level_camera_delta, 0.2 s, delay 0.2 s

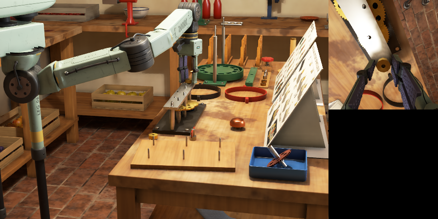R 86 487 1987, 0 100 0, -76 0 65, 37. Base. Camera 603, 0 29 96, 100 1 0

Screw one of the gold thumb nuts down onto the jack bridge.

R500499500500500500463 B500500500
